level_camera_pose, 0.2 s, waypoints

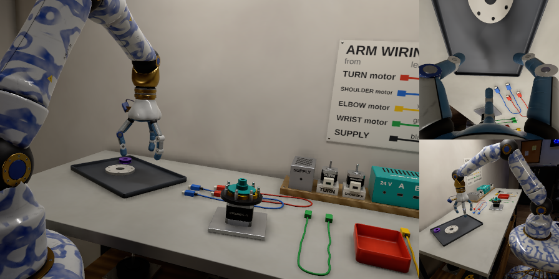R -170 251 950, 0 100 -1, 95 0 32, 95, tips 0 -56 147, 48 28 147, -48 28 146. Base. Camera 346, 1 21 98, 100 -6 0
R457563488500600499595500532095t500500500i500500500m500500500 B500500500

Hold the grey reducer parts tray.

R447566497500600500595500532096
